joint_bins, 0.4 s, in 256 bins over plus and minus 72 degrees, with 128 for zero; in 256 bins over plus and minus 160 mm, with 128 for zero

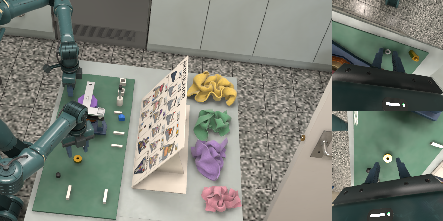R joints 84 39 -86 104 -94 91 -56, 446 -147 67, 0 1 -100, 86 50 0, 46. L joints 84 50 -95 123 -98 84 -101, 365 171 27, 0 0 -100, -9 100 0, 26. Torso joints 378. Base. Camera 672 -1226 1543, 4 66 -75, 99 6 10

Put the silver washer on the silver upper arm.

128 128 128 128 128 128 128 106 127 128 128 128 127 128 128 60 128 128 128 128
